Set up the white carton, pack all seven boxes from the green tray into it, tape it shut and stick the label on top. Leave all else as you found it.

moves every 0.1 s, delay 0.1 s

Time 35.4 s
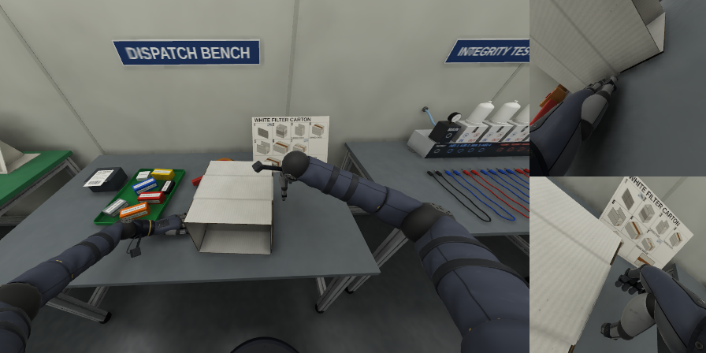C542 R520620367500600500507500600067t515506625i521588626m504588625r488589622l473591609e588584304 L413675353528595515417532455030t555396574i527356597m505346601r482355597l460380588e380599270 E500541

R537505486 L485482475l500498497
R537502479 L484477466
R525499475 L492481468i500499498r500500499
R515498476 L497487473i500499498l499497496
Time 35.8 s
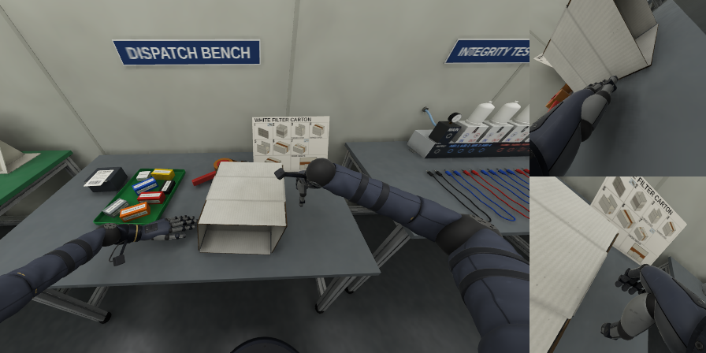C542 R534621359500600500507500600067t515506625i521588626m504588625r488589622l473591609e602584295 L408667341528595516417532455029t555396574i527358599m505346601r482355598l461380589e370590258 E500541

R511499479 L497490476i500498497r500500499
R508499484 L498493482i500498497
R504500491 L499496491
hold
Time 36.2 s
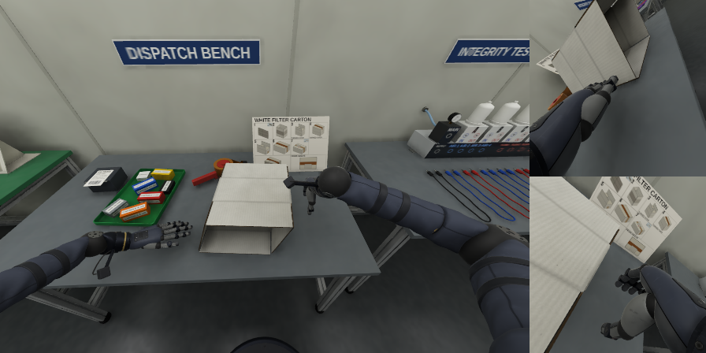C542 R537620352500600500507500600067t515506625i521588626m504588625r488589622l473591609e608584291 L407664333528595516417532455028t555396574i526359600m505346601r482355597l461380588e366585252 E500541

hold
R499500501 L500501500
hold
hold
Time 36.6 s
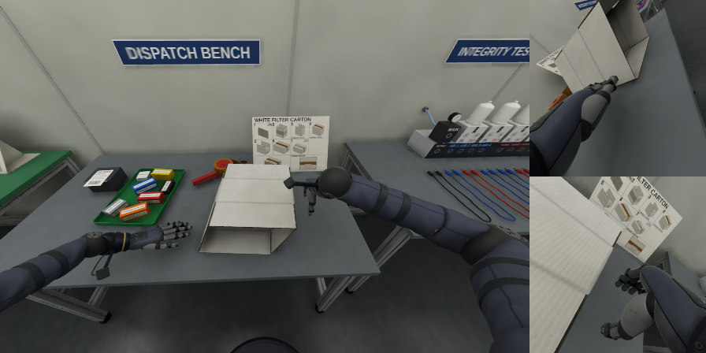C542 R537620352500600500507500600067t515506625i521588626m504588625r488589622l473591609e608584291 L407664333528595515417532455028t555396574i526359600m505346601r482355597l461380588e366585251 E500541

R500499500
R500499500
hold
hold
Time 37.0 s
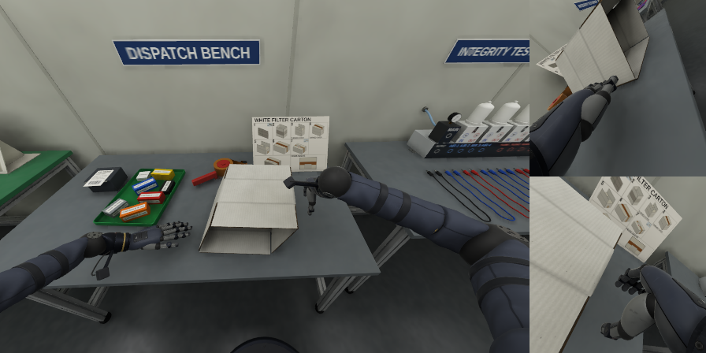C542 R537620352500600500507500600067t515506625i521588626m504588625r488589622l473591609e608583291 L407664333528595515417532455028t555396574i526359600m505346601r482355597l461380588e366585251 E500541

B499500500
B493500500
B484500500
B481500500
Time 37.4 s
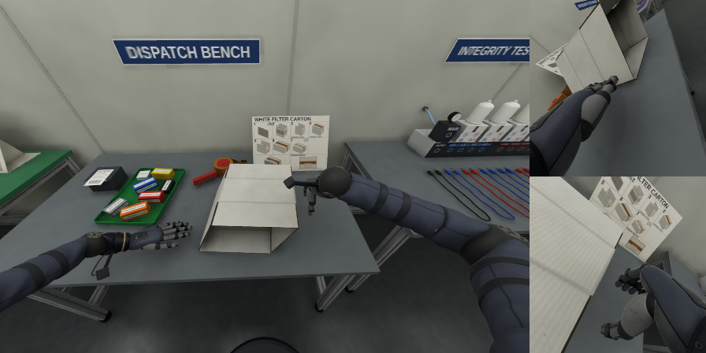C542 R537621351500600499507501600067t515506625i521588626m504588625r488589622l473591609e608583289 L407664332528595515417532455028t555396574i526359600m505346601r482355597l461380588e366585250 E500541

B489500500
hold
hold
hold
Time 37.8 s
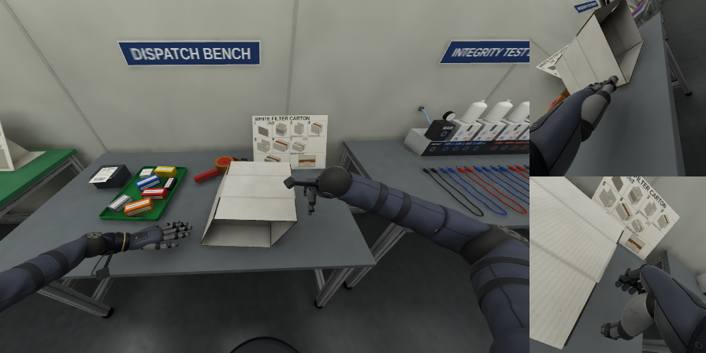C542 R537620352500600500507500600067t515506625i521588626m504588625r488589622l473591609e608583290 L407664333528595515417532455028t555396574i526359600m505346601r482355597l461380588e366585251 E500541

hold
hold
hold
hold
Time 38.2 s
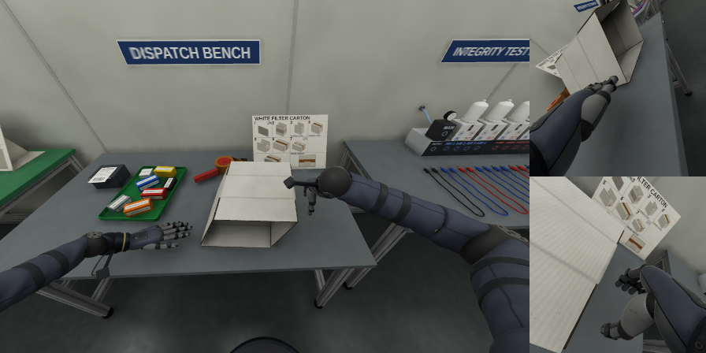C542 R537620352500600500507500600067t515506625i521588626m504588625r488589622l473591609e608583291 L407664333528595515417532455028t555396574i526359600m505346601r482355597l461380588e366585252 E500541

hold
Lt509506503i500501501m499502502r500500501
Lt523530519i498512512m499512511r501505506l501500500
Lt516559536i496520516m499528519r502512511l503503503
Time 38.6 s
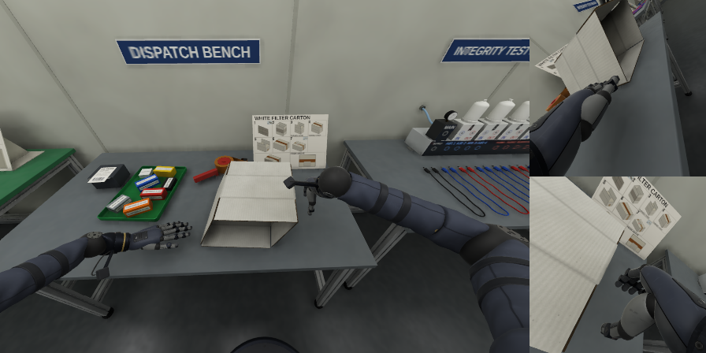C542 R537620352500600500507500600067t515506625i521588626m504588625r488589622l473591609e608583291 L407664333528595515417532455032t567405579i526364606m504350606r482356599l461380589e366585251 E500541

Lt483583545i495528518m500534519r504526519l506508508
Lt446584531i497520511m500527511r504526516l508508507
Lt449558513i499512505m500517505r503523511l507509507
Lt442552504m500511501r501513505l505507505
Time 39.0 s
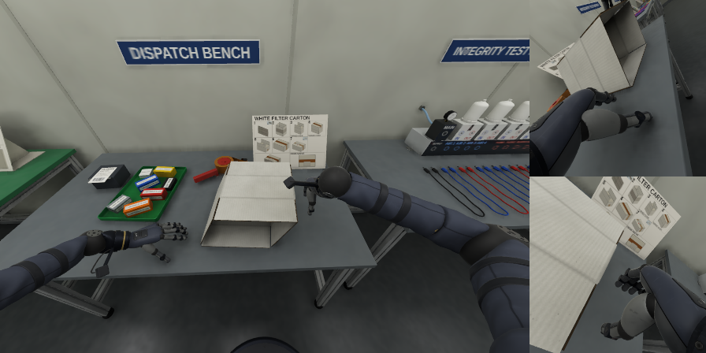C541 R537620352499600500507500600067t515506625i521588626m504588625r488589622l473591609e606584292 L407660334530594514418533454068t556473622i521393624m504387625r487387619l470390598e364584253 E500541

Lt452548497
Lt454552490m500503500l501502502
Lt458552486l501501501
Lt460553484
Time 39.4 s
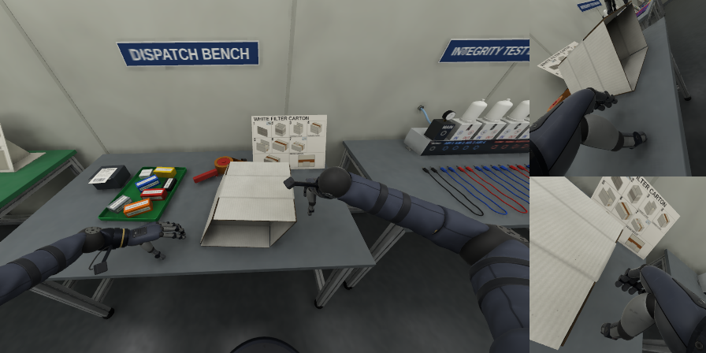C541 R537620352499600500507500600067t515506625i521588626m504588625r488589622l473591609e606584292 L408658334530595512418532453079t539488626i521395624m504394625r487393621l471395602e363583253 E500541

Lt461550481
Lt463546480
Lt464539479
R494501504 L496505503499500499500t469526483i500504501m500505500r500505500l500503502
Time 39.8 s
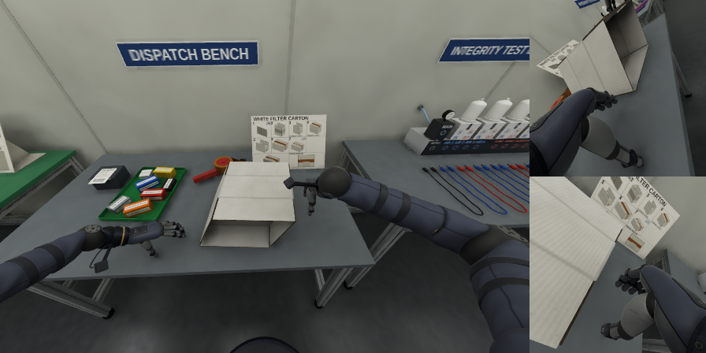C541 R537620352499600500507500600067t515506625i521588626m504588625r488589622l473591609e606584292 L406659334524596513417528452096t506528615i521395624m504394625r487393621l472396602e363581253 E500541

Lt483504492
R499500501 L502497504t498496502
L504499499t513485510
R503500498 Lt518482512
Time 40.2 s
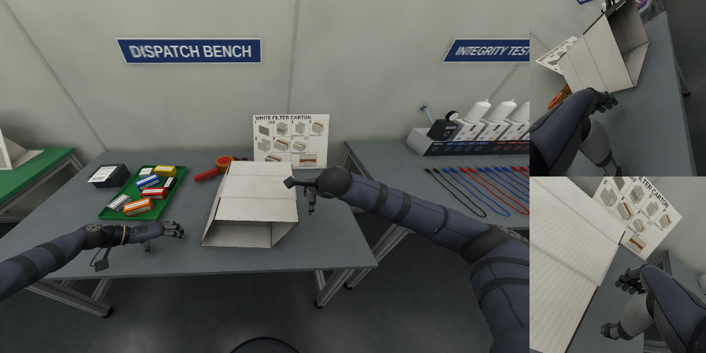C542 R537620352500600500507500600067t515506625i521588626m504588625r488589622l473591609e607583291 L408657334527596512418529452096t497523615i521398625m504398625r487398621l472399604e365581252 E500541

R502501499t500502500i500498500m500497501r500497500l500497501 L501499499501501499500t518486509i500505500m500504500r500504500l500502501
R505503494505497496500t500510500i500489500m500488501r500488500l500488501 L503492490504504503500t511484505i500513500m500512500r500512500l500509504
R511505487510493493500t500511500m500488500r500488500 L508484479507508507500t508486503i500513500m500512500r500513500
R515506482513491492500t500510500i500489500m500488500r500488500l499491499 L509477473508510510500t503489500i500513500m500512500r500512500l501507503
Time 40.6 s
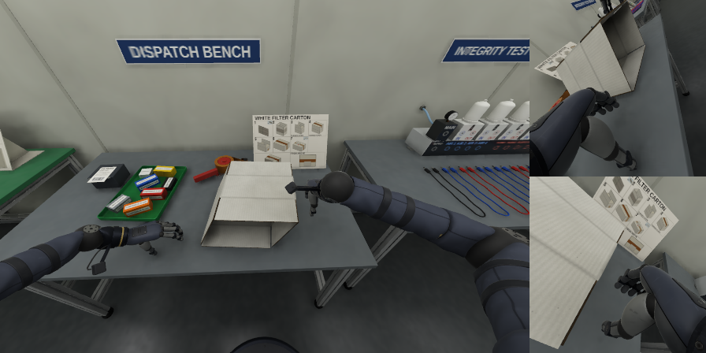C542 R541621349505600507502492600050t515514625i521579626m504578626r488579622l473580610e612584286 L410654329523596515413527459078t514502625i521410625m504409625r487409621l472406607e363576247 E500541

R516506481513490492500t500510500i500495500m500494500r500495500l499493499 L510475472508510511500t501490500i500513500m500512500r500513500l501511502
R515507482513491492500t500503500i500494500m500495500r500495500l500497500 L511478476508510510500t500488500i500513500m500512500r500512500l500515501
R514507483513491491500t500504500i500495500l500497500 L511482480508510510500t500487500i500512500m500512500r500512500l500512500
R514507483512491491500t500502499i500497499r500497500 L512485484508510510500t500489500i500505500m500510500r500505500l500510500
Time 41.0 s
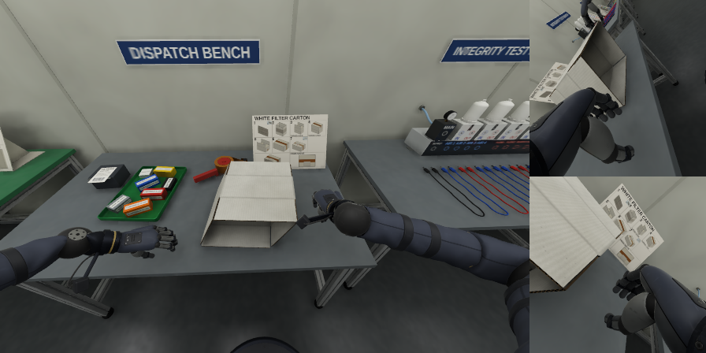C542 R547624342515594529485473595035t515521625i521571626m504571625r488572622l472574609e620584276 L414644319510596526404516476048t515489624i521427625m504424625r487424621l472422609e359562241 E500541

R515507482512491492500t500510498i500495499m500497499 L515486487508510510500t500490500i500504500m500505500r500505500l500505500
R515508482513491492500t500501500i500499500m500499500 L518489492508510510500t500499500i500501500m500501500r500504500l500504500
R515508483513491491500i500501500 L519492497507510510500t501491498i500507499m500503499r500503500l500501500
R515508483513491491500 L520495501507510510500t500495500i500501500m500501500
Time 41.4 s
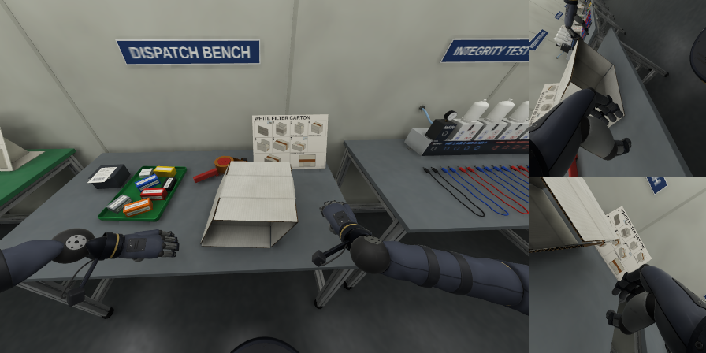C542 R554627335522584549468459585029t515525624i521569625m504569625r488570622l472573609e627582263 L421639316499593536400502492035t515480624i521431625m504429625r487429621l472428609e359558240 E500541

R515507483513490492500t500499500i500501500m500501500 L521497503508510510500t500499500
R516507483512490492500 L521497504509510510500t500491498i500503499m500503499
R517508483513491491500 L521497504509509510500t500499500i500498500m499500500
R516508484513491491500 L519498505510508509500m500499501
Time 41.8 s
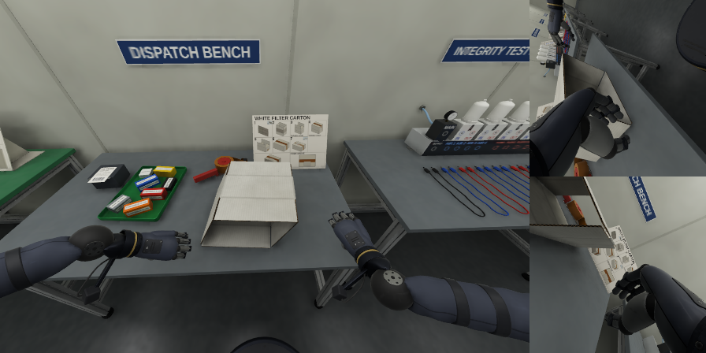C542 R561629328524569568450449570031t515524624i521570625m504570625r488570622l472573609e632578250 L430637318492587549401487506025t515472623i521433624m504432624r487429621l472427609e360565244 E500541

R515508484513491492500 L518499505510508509500i500497501m500498501
R513508485513491492500 L516500504511508508500
R508508485512491492500 L514499504512507507500
R501507488512491492500 L513500503512506506500
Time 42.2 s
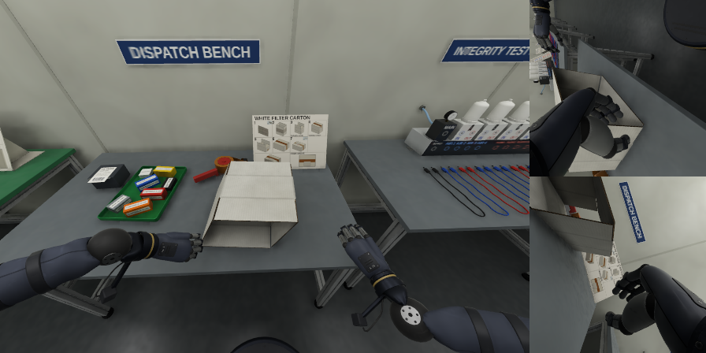C542 R566632321521552583435445551031t515524624i521570625m504570625r488570622l472573609e634574244 L437636321488576564405473514030t515476624i521430625m504430625r487429621l472427609e361572247 E500541

R493508491511492492500 L512500503513505505500
R483509493510493493500 L510500503514505504500
R476508495510493494500e492521513 L508501503515505503500
R467508498510493494500 L507501503515504502500
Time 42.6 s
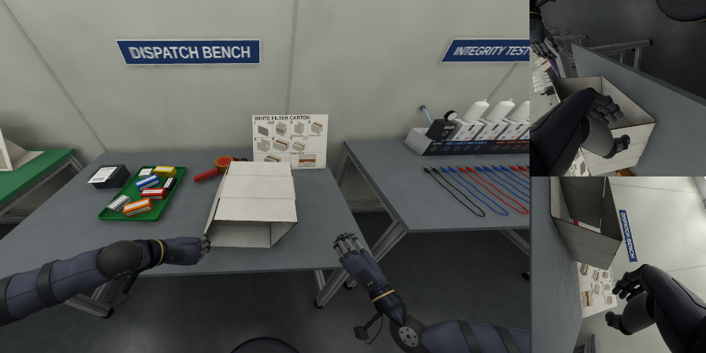C542 R559635318515536592423445534031t515524624i521570625m504570625r488570622l472573609e632581246 L442636322489560579408464514030t515476624i521430625m504430625r487429621l472427609e362577246 E500541

R459508501509493494500 L506501503516503502500
R453509502508494494500 L505502503516504501500
R451508503508494494500 L505501504516504501500
R450508503508494495500 L504501504517503501500
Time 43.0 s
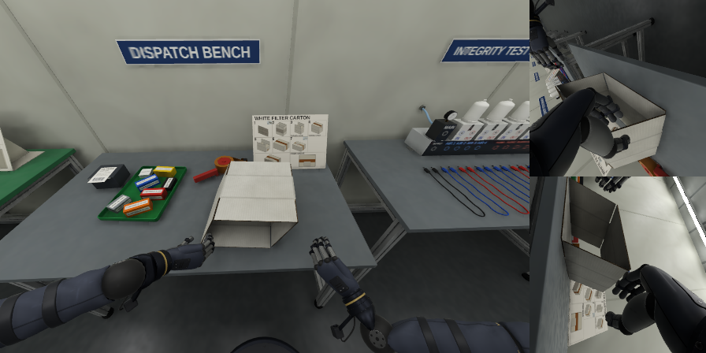C542 R539638319509521597416449519031t515524624i521570625m504570625r488570622l472573609e623597254 L444636324493539592409460510030t515476624i521430625m504430625r487429621l472427609e363582243 E500541

R449509502508494495500e470533520 L505502503517503501500e505517487
R449509502507494495500e468530520 L505502503517504501500e507520485
R452508503507494495500e469526517 L505501504516504501500e510523481
R470505502505496497500 L503501502510502501500
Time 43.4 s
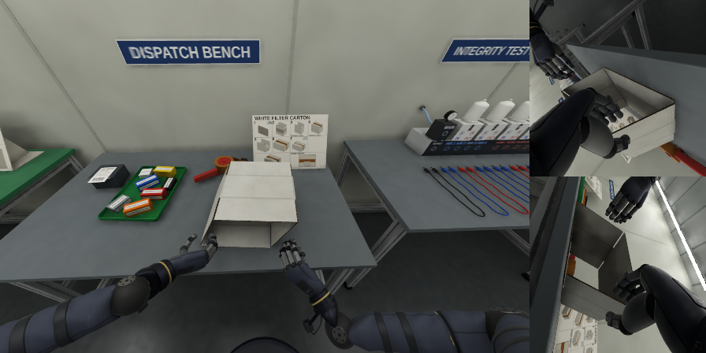C542 R517642321502509600411455505031t515524624i521570625m504570625r488570622l472573609e609610262 L447635326498515599410457505030t515476624i521430625m504430625r487429621l472427609e367591235 E500541

R490501500
R500500500 L500499500501500501500
R501500500 L500500500
hold
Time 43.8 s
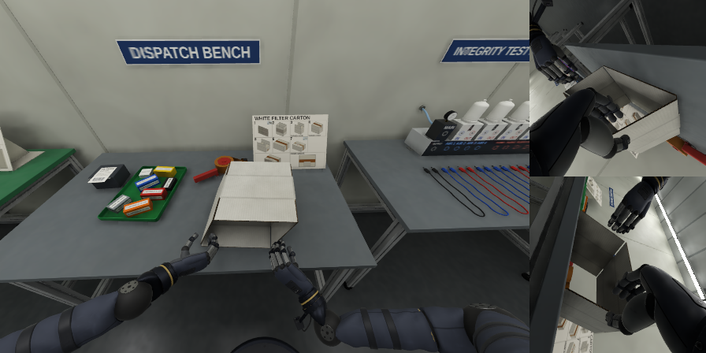C542 R514642321500507600411455504031t515524624i521570625m504570625r488570622l472573609e607612263 L447635326498511599410456504030t515476624i521430625m504430625r487429621l472427609e367592234 E500541

hold
hold
R501501500
hold
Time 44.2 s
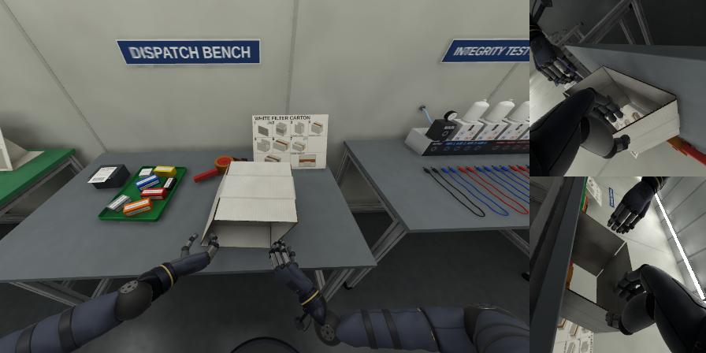C542 R514642321500508600411455504031t515524624i521570625m504570625r488570622l472573609e608612263 L447636326498512599410456504030t515476624i521430625m504430625r487429621l472427609e367592234 E500541

hold
hold
R502498516500500499500 L502500517500500499500
R504497532 L504501533
R503498533499500499500 L503501534
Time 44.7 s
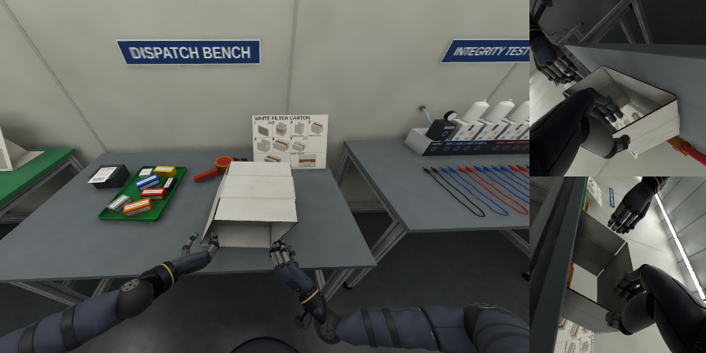C542 R515642326500507600410456504031t515524624i521570625m504570625r488570622l472573609e608610266 L448636332498511599410457503030t515476624i521430625m504430625r487429621l472427609e369595240 E500541

R501499525 L501501526
R501499517 L500500516
R501499511 L501499510
R500500506 L500500506
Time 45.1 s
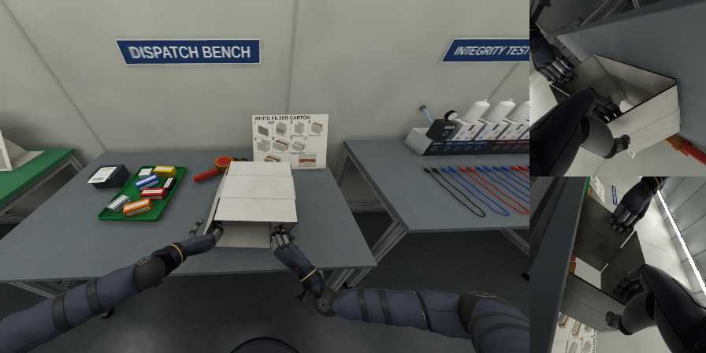C542 R515641336500508600410457504031t515524624i521570625m504570625r488570622l472573609e607609269 L448636342498511599410457503030t515476624i521430625m504430625r487429621l472427609e370596247 E500541

hold
L500500500
hold
hold
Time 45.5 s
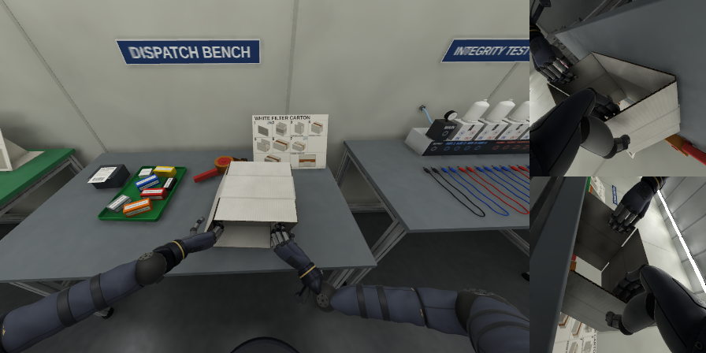C542 R515642337500508600410457504031t515524624i521570625m504570625r488570622l472573609e607609269 L448636343498512599410457504030t515476624i521430625m504430625r487429621l472427609e370596247 E500541

hold
Rt500505500i500496500m500495500r500495500l500495500 Lt500496500i500505500m500505500r500505500l500505500
hold
Ri500496500m500495500r500495500l500495500 Lt500496500i500505500m500505500r500505500l500505500
Rt500504500i500496500m500495500r500495500l500495500 Lt500497500i500505500m500506500r500505500l500505500
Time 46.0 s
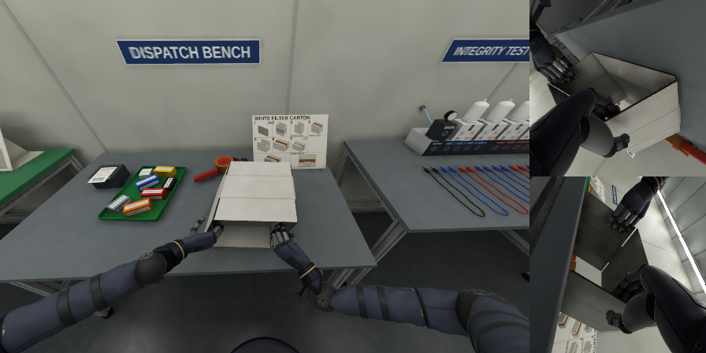C542 R515642337500508600410457504023t515528624i521566625m504566625r488566622l472568609e607609269 L448636343498512599410457504023t515472624i521435625m504434626r487434621l472432609e370596247 E500541

Rt500504500i500496500m500495500r500495500l500495500 Lt500497500i500505500m500505500r500505500l500505500
Rt500504500i500496500m500495500r500495500l500495500 Lt500497501i500506500m500506500r500505500l500506500
Rt500504500i500496500m500495500r500495500l500495500 Lt499497500i500506500m500506500r500505500l500506500
Rt500504500i500496500m500495500r500495500l500495500 Lt499496500i500506500m500506500r500505500l500506500
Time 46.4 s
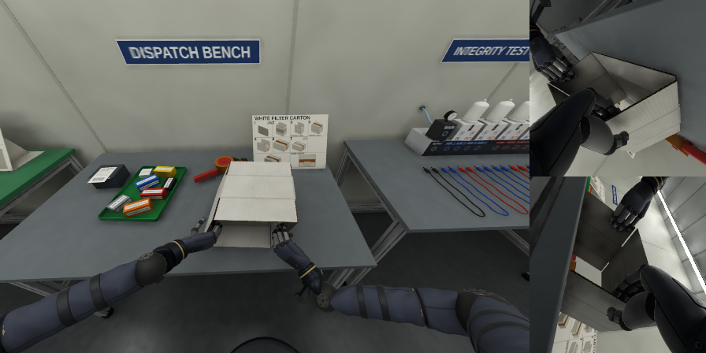C542 R515642337500508600410457504013t515532624i521562625m504560625r488560622l472562609e607609269 L448636343498512599410457504013t516469625i521441626m504441626r487440622l472439609e370596247 E500541

Rt500504500i500495500m500495500r500494500l500494500 Lt500495500i500506500m500506500r500505500l500506500
Rt500504500i500495500m500494500r500494500l500494500 Lt500495500i500506499m500501499r500505500l500506500
Rt500504500i500495500m500499500r500499499l501495500 Lt500495500i500501499r500505500
Rt499504500i500495500r500501499 Lt500495500
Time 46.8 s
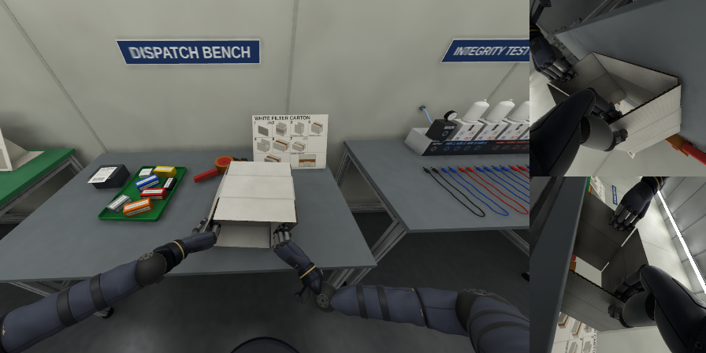C542 R515642337500508600410457504003t515537624i521556625m504554626r487554622l472555609e607609269 L448636343498512599410457504002t515463625i521447626m504445625r487446622l472446610e370596247 E500541

Rt500501500i500499500m500498499r500499499l500496500 Lt500498499i500502499m500501500r500501500l501503500
Rt501511496i499495497m500494498r500499500 Lt501488496i499508498m500504499r501503499
Rt503522490i499489494m501492496r500498499l501498499 Lt503478490i499514495m500506497r501505498l501502499
Rt504529486i499486494m501491496r501497499l502497499 Lt504471486i499516493m501507496l501503499
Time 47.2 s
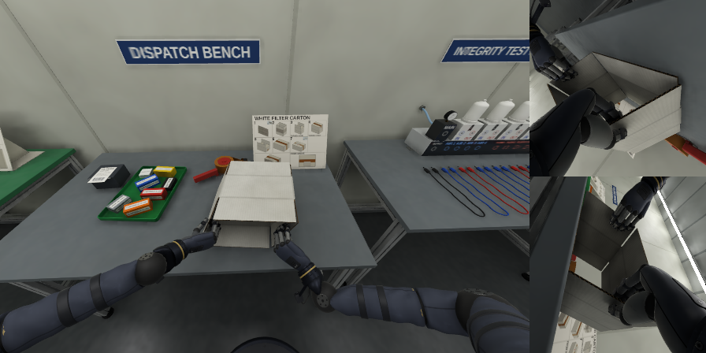C542 R515642337500508600410457504000t515539624i521553625m503553626r487554621l472552610e607609269 L448636343498512599410457504000t515462624i521448625m504447625r487447622l472448610e370596247 E500541

Lm501506497r501505498
R499499500500500499500t503527487i499487494l501498499 L498500500500500498500i496515493
R497498500500500496500r500497499l500498499 L495499500499500495500t502471486
R495497500500500494500e500497505 L493498500499500493500m500504498
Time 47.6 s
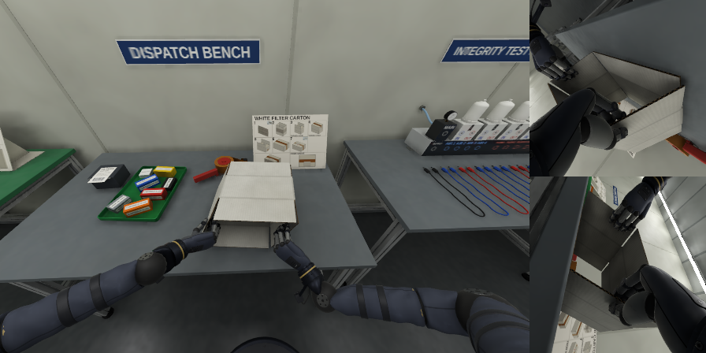C542 R515641337501508600409459504000t516540624i521553625m504553625r488553621l473551609e606609269 L448636343499512599409458504000t517462624i528450625m505448624r488448622l473449610e370596246 E500541

R495497500500500494500 L492498500500499493500
R495494500499500494500 L493495500499499493500
R495487501496500494500 L493488501496500493500i492515493l500503499
R495478501493499494500 L493479502493500493500
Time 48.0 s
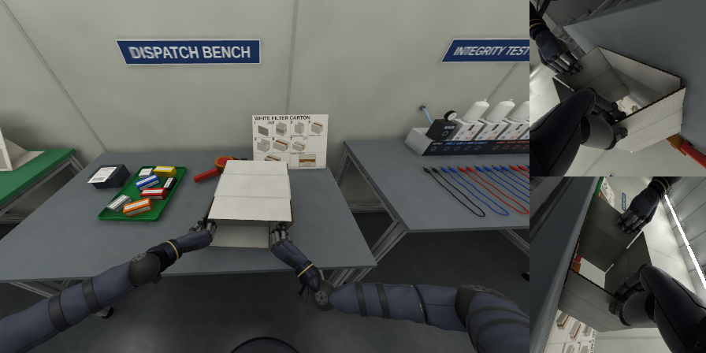C542 R513639337502510600405469505000t516540624i521553625m504553625r488553621l472551609e607607271 L445634343499514599405468504000t516462624i527450625m505448624r488448622l473449610e368593243 E500541

R495470501491499494500 L494471503491499493500
R496466502489499494500e508478514 L495467503489499493500l502503499
R496465502489499495500l502498499e506474520 L494466503489499494500
R495466502489499495500 L493467504489498494500
